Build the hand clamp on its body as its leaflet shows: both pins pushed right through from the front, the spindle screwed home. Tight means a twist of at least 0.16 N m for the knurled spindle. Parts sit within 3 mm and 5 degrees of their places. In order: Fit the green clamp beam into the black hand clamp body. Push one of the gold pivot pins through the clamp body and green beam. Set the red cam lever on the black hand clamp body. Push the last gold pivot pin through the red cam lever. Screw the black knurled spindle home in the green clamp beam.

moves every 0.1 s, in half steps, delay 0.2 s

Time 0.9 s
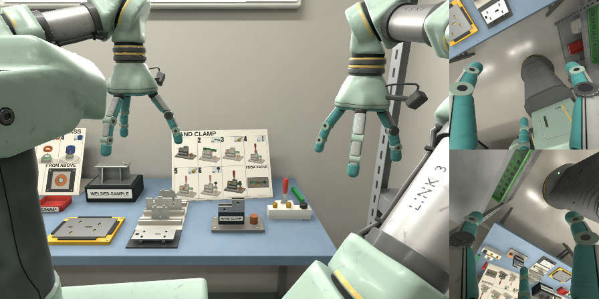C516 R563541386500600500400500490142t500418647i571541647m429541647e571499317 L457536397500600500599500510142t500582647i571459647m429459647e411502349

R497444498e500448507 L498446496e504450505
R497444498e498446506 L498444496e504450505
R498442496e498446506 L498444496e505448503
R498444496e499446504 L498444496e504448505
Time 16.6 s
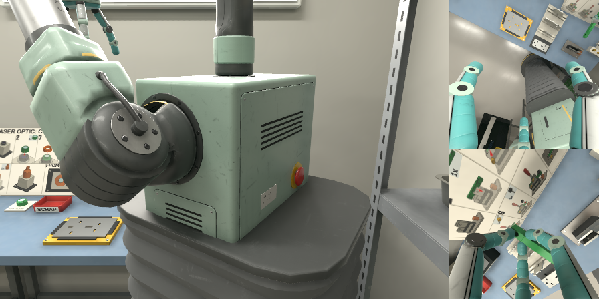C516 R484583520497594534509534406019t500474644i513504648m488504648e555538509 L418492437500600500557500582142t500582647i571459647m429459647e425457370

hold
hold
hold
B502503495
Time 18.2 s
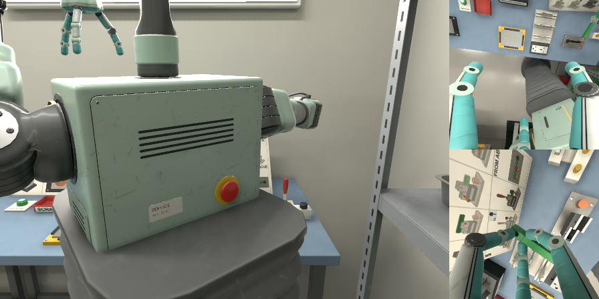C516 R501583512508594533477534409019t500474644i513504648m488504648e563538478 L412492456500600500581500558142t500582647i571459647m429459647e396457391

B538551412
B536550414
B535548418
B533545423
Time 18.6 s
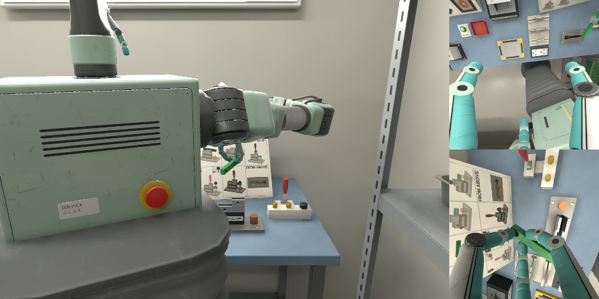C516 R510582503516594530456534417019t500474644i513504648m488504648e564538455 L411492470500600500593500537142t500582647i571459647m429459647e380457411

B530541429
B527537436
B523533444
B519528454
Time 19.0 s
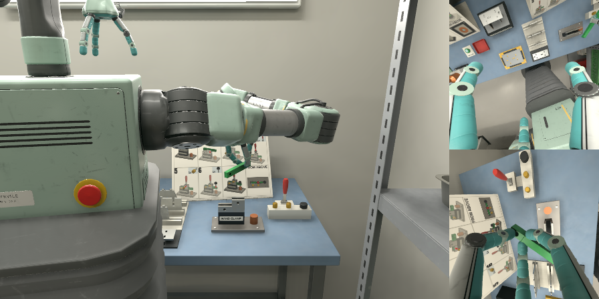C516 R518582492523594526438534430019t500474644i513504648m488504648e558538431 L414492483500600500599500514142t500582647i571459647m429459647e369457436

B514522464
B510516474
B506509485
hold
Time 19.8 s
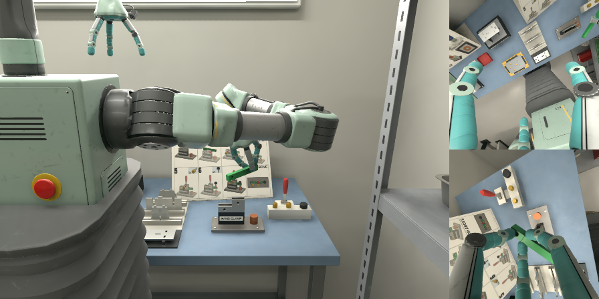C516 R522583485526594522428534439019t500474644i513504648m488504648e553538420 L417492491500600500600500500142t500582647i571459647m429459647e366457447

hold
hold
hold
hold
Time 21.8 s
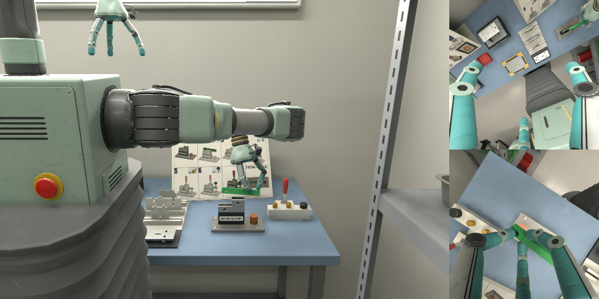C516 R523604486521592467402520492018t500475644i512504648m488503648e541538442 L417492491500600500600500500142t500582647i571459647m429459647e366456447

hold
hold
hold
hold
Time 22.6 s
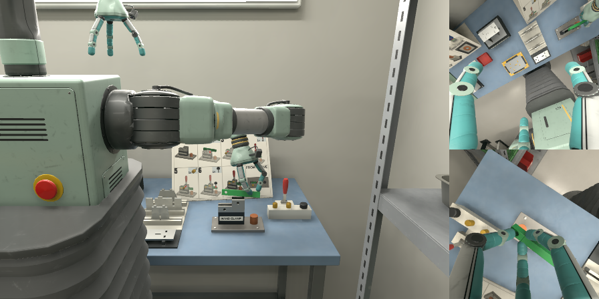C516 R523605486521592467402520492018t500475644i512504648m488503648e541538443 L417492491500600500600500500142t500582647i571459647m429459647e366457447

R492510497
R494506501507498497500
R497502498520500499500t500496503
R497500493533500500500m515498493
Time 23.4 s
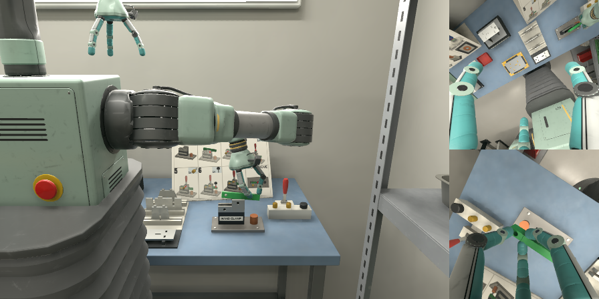C516 R523608486525596489403524495022t500469648i513502647m489503648e546540434 L417492491500600500600500500142t500582647i571459647m429459647e366457447

hold
R497504498512500500500
Rt500504498
R498496499502500501500t500505497
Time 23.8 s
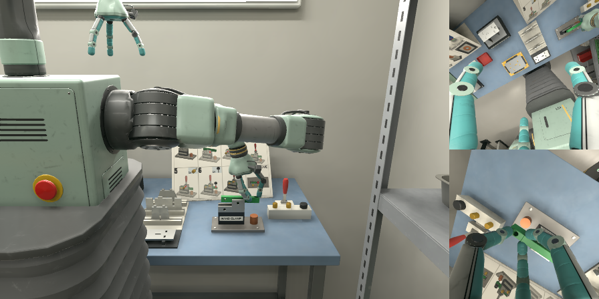C516 R522610485525597501403525499022t500470648i513503648m489503648e549542429 L417492491500600500600500500142t500582647i571459647m429459647e366457448

R498494499t500506497
Rt500506498i482497492
R498502499501502503500
R498516499500502507500t500505499m515495492
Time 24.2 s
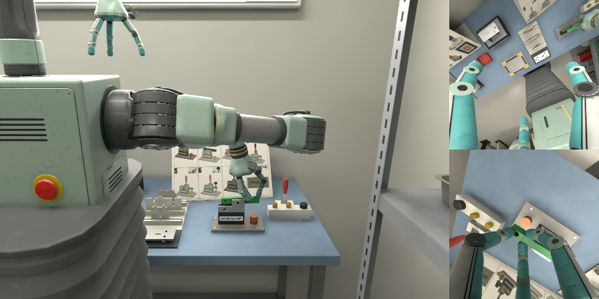C516 R522610485524597502403524499020t500472646i513504648m489504648e549542428 L417492491500600500600500500142t500582647i571459647m429459647e366457448

R498530496501502510500
R498534496
R498530496501502503500
R495518497501502496500
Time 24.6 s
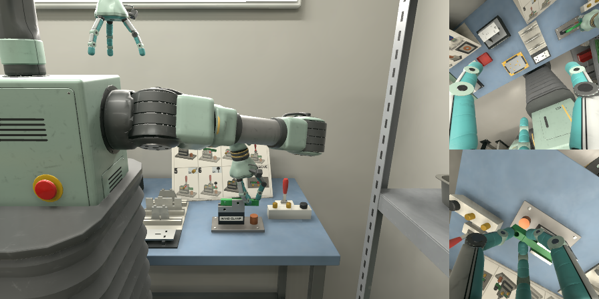C516 R522614485520598502402520500020t500473646i513505649m489504648e550544426 L417492491500600500600500500142t500582647i571459647m429459647e366457448

R492508497501502491500
R491502499500500488500
R492500497
R494498498
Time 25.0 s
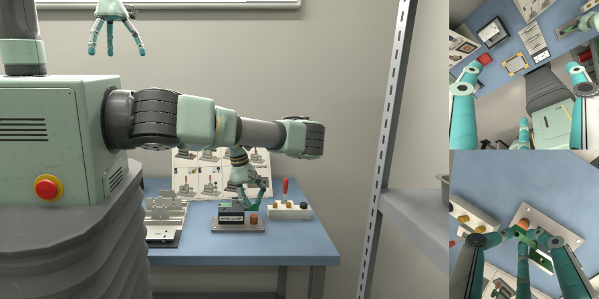C516 R522617485524597502403524501020t500473646i513505648m489504648e549546428 L417492491500600500600500500142t500582647i571459647m429459647e366457448

hold
hold
Rt500499500i491498496m508498496
R497496498t500501500i499500500m501500500
Rt500499500i501501500m499501500
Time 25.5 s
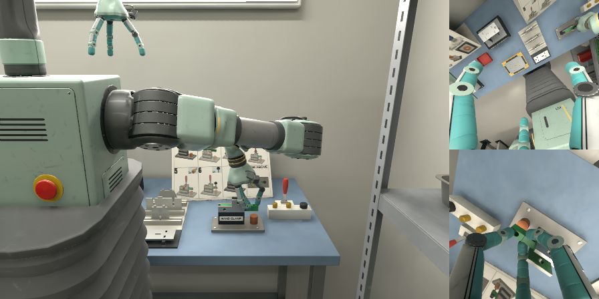C516 R522617485526597502403526500021t500472646i514504648m488503648e548546429 L417492491500600500600500500142t500582647i571459647m429459647e366457448

R498492499t500497500i502502500m498502500
R498482499t500496500i503503500m497503500
R501468498500498500500t500492500i508507499m491507499
R513450506496488502500t500496500i511509498m488509499
R531442515494472506500t500499500i508507498m491507499
R550460530488450511500t500504500i503504499
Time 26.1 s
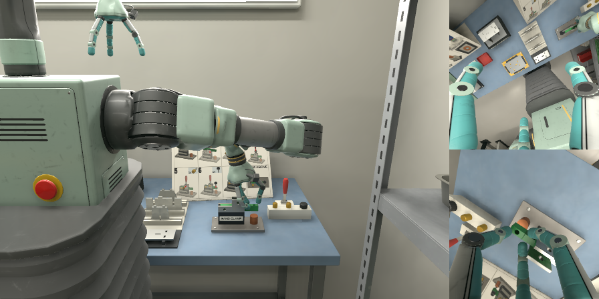C516 R521615485525597502403525500031t500467646i518507648m484507648e548545429 L417492491500600500600500500142t500582647i571459647m429459647e366457448

R562486536485432516500t500506500
R566510541482420520500t500506500m500501500
R569518541487414520500
R568522542489412521500
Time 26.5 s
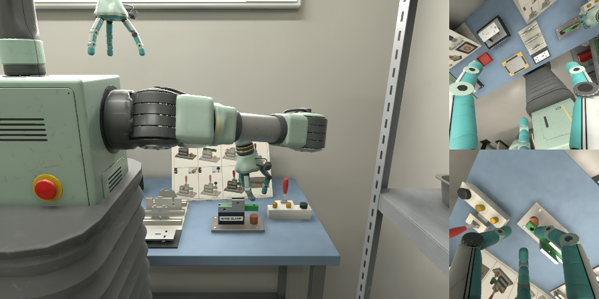C516 R528609489520598501405520477043t500468646i525514647m475513647e550541427 L417492491500600500600500500142t500582647i571459647m429459647e366457447

R567526539491412521500
R563540539495420518500
R556552535497430515500
R538556522501452510500
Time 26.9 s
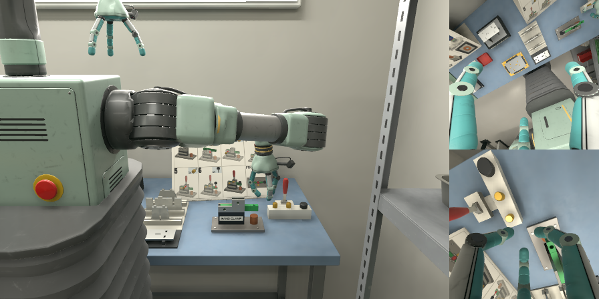C516 R539613496507600500425506434041t500472646i525514647m475514647e550540428 L417492491500600500600500500142t500582647i571459647m429459647e366457448

R519548510
R504532501
R498518499
R497506498
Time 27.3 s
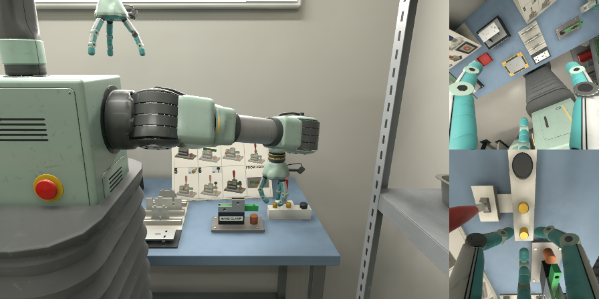C516 R547622501500600500449500414041t500472646i525514647m475514647e547544432 L417492491500600500600500500142t500582647i571459647m429459647e366457447

hold
hold
hold
Rt500504500i496498500m505498500
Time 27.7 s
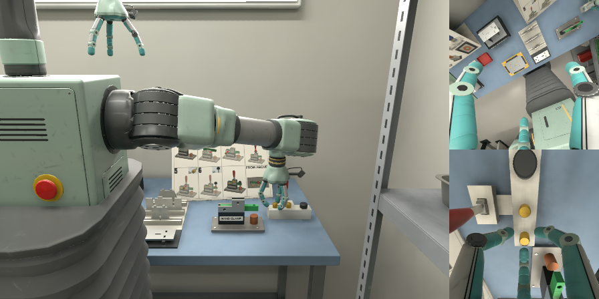C516 R547625501500600501450500413041t500472646i525514647m475514647e546545432 L417492491500600500600500500142t500582647i571459647m429459647e366457447

Rm505497499
Rt500504500i496498500m505497499
Rt500504500i496498500m505497500
Rt500504500i496498500
Rt500504500i496497500m504498500
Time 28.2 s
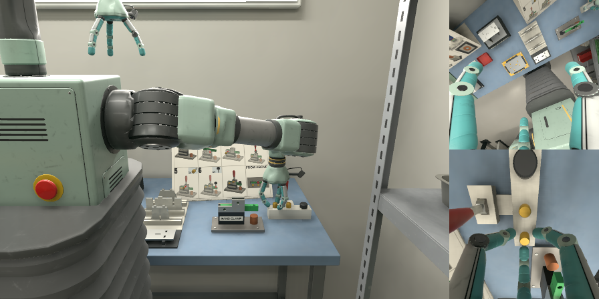C516 R547625501500600501450500413032t500476646i521512647m480512646e546545432 L417492491500600500600500500142t500582647i571459647m429459647e366457447

Rt500504500i496497500m505497500
Rt500504500i495497500m505497500
Rt500504500i495498500m505497500
Rt500504500i495498500m505497500
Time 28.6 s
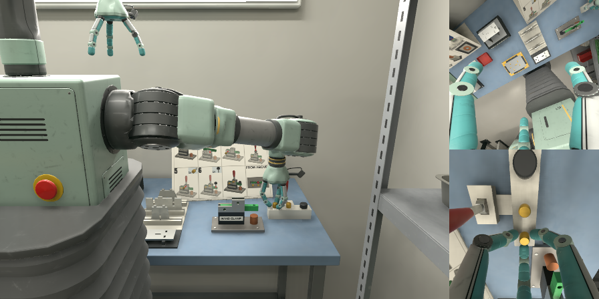C516 R547625501500600501450500413021t500481646i517509647m485509647e546545432 L417492491500600500600500500142t500582647i571459647m429459647e366457447

Rt500502500i499500499m501500499
Rt500505497i491495495m509495495
Rt500511494i484491490m516491490
Rt500515492i479488487m521488486
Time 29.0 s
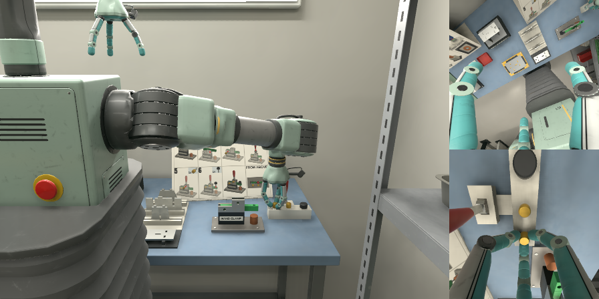C516 R547625501500600501450501413015t500484647i514508648m487507648e546545432 L417492491500600500600500500142t500582647i571459647m429459647e366457447

hold
hold
R498494496
R498486496
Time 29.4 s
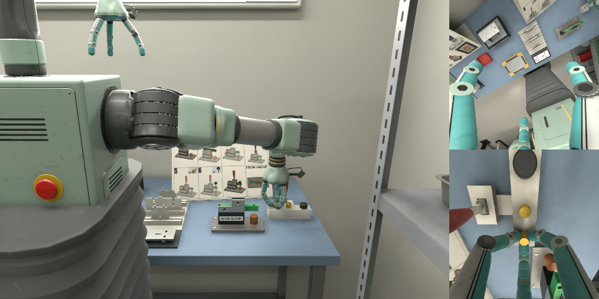C516 R547625501500600501450500413012t500485646i513507646m489506646e546545432 L417492491500600500600500500142t500582647i571459647m429459647e366457447

R498478496
R498460499
R498448499
R498438499
R498440496
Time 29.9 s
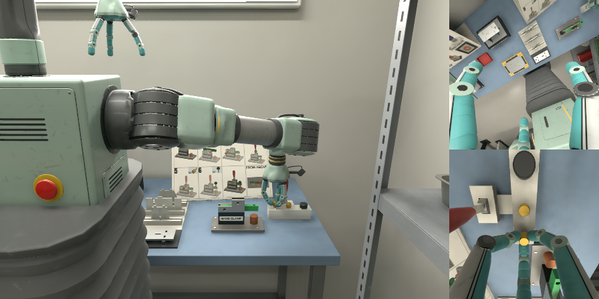C516 R547622501500600501450500413012t500485646i513507646m489506646e547544432 L417492491500600500600500500142t500582647i571459647m429459647e366457447

R498452496
R497468498
hold
hold
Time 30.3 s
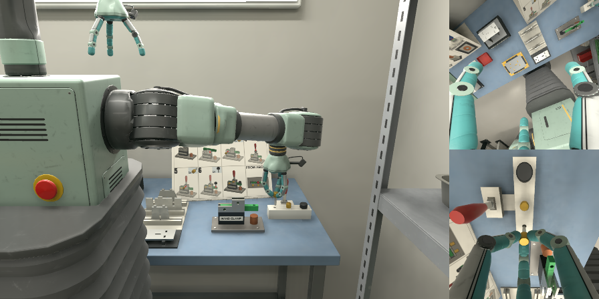C516 R547613501500600501450501413012t500485646i513507646m489506646e548540430 L417492491500600500600500500142t500582647i571459647m429459647e366457447

hold
R482484469510498511500
R467470438520496520500
R448452397535494535500
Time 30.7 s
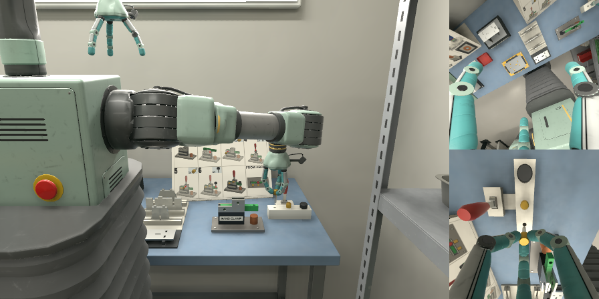C516 R547612501500600501450500413012t500485646i513507646m489506646e549539430 L417492491500600500600500500142t500582647i571459647m429459647e366457447

R434440371544492546500
R423434354551490550500
R417436353555490551500
R414446362561490542500e507402318
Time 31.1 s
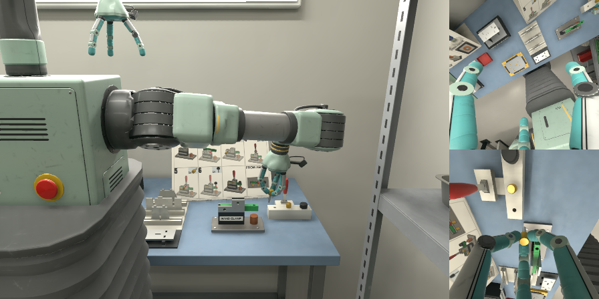C516 R540607489485598516452507412012t500485646i513507646m489506646e557535410 L417492491500600500600500500142t500582647i571459647m429459647e366457447

R413462378565492533500
R419484401568496516500
R428504424568500502500
R445510449556502491500
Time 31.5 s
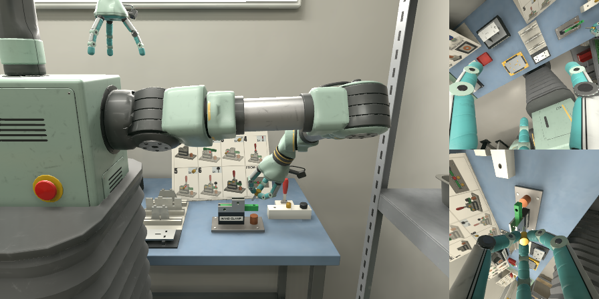C516 R526597467461581543455524414012t500485646i513507646m489506646e560519379 L417492490500600500600500500142t500582647i571459647m429459647e366457448

R461510472540502490500
R471508486527502491500
R477508495520502492500i480490488m521490487
R479510496518502490500
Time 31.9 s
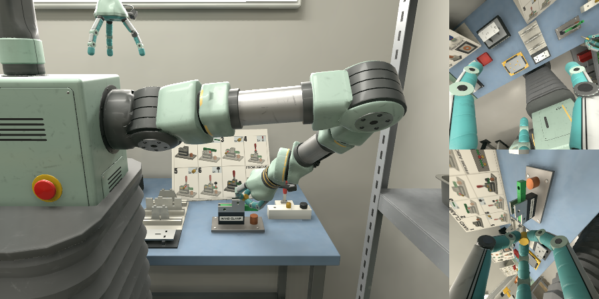C516 R517598458463564567456551427012t500485646i513507646m489506646e558513371 L417492491500600500600500500142t500582647i571459647m429459647e366457448

R483510493518502490500
R483510493518502490500
R480516494523504487500
R472530499534508477500
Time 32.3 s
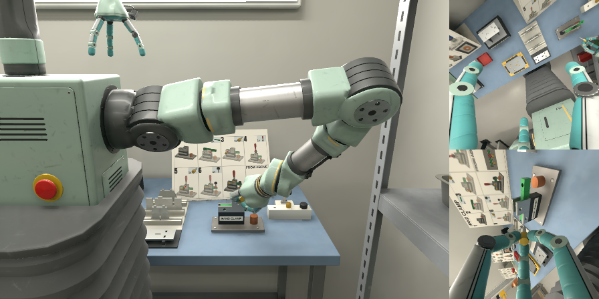C516 R514600458467558574458561433012t500485646i513507646m489506646e558513376 L417493491500600500600500500142t500582647i571459647m429459647e366457448

R465546503548510467500
R461556505555514460500
R461560508558514455500
R460560510557516454500
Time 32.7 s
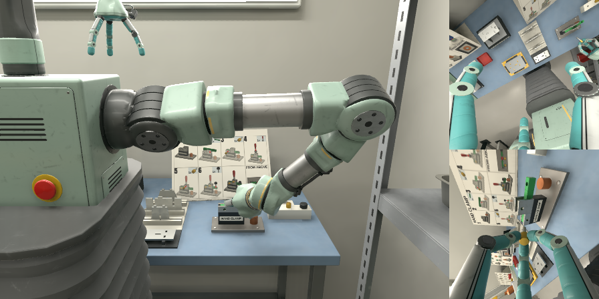C516 R510605458475547584463576446012t500486646i513507646m489506646e560522382 L417492491500600500600500500142t500582647i571459647m429459647e366457448

R461560513557516454500
R459558519558516455500
R465550525552514460500
R474532528536510474500
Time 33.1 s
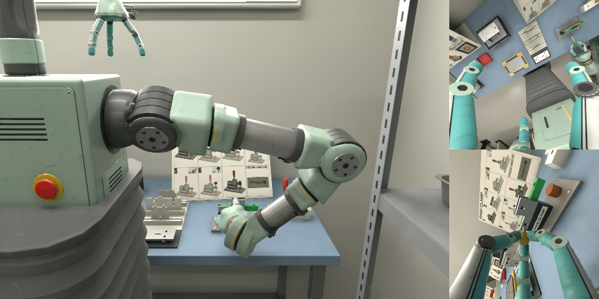C516 R505614460491523597482595476012t500486646i513507646m489506646e557549398 L417493491500600500600500500142t500582647i571459647m429459647e366457448

R487514527519506486500
R496502521
R498498513501502498500
hold
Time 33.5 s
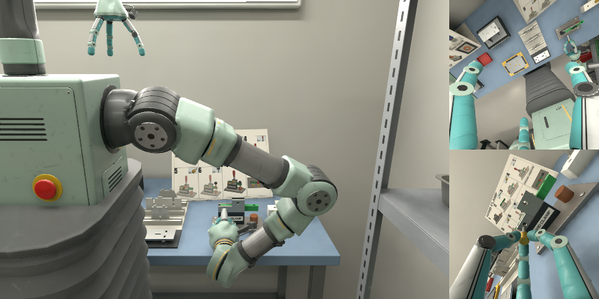C516 R500621465499500600499600500012t500486646i513507646m489506646e548569404 L417492491500600500600500500142t500582647i571459647m429459647e366457448

hold
hold
R499496502
R500496507
R501496510
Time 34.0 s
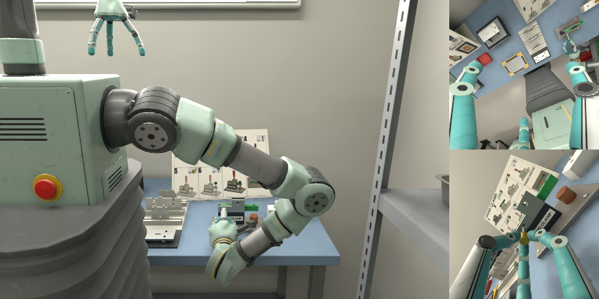C516 R500621467500500600500600500012t500486646i513507646m489506646e547569404 L417492491500600500600500500142t500582647i571459647m429459647e366457448

R500496512
R499496509
R499496509t500515492m521491487
R498496506
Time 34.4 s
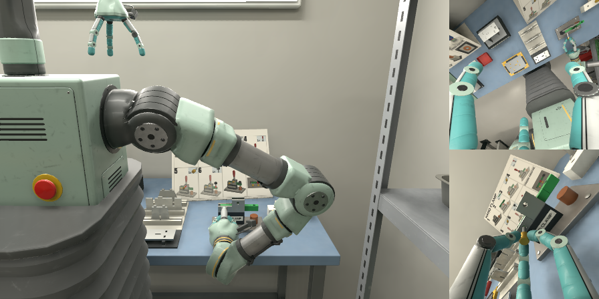C516 R501621469500500600500600500012t500486646i513507646m489506646e547569405 L417492491500600500600500500142t500582647i571459647m429459647e366457448

hold
hold
hold
R497498505
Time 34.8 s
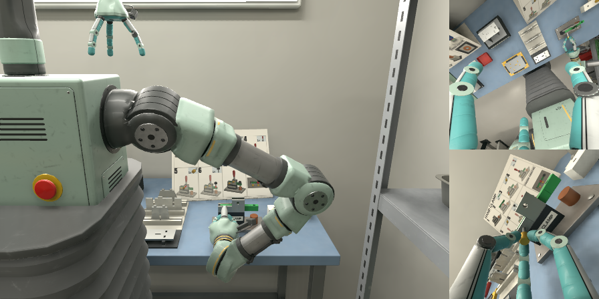C516 R501621470500500600500600500012t500486646i513507646m489506646e547569405 L417492491500600500600500500142t500582647i571459647m429459647e366457448

R498498513
R497498522
R499496528
R499496528
R497496527
